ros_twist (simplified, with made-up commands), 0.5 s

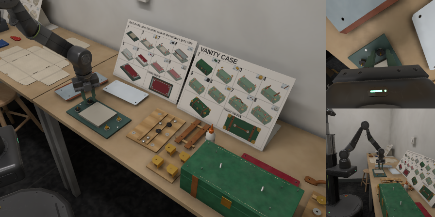R 506 120 31, 0 0 -100, 100 -7 1, 30. Base. Camera 312 -955 834, 37 68 -64, 88 -48 0

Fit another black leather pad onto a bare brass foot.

twist: {linear: {x: 0.055, y: -0.093, z: 0.058}, angular: {x: 0.00, y: 0.00, z: -0.16}}
gripper: {position: 0.030}
cmd_vel: {linear: {x: 0.000, y: 0.000}, angular: {z: 0.000}}
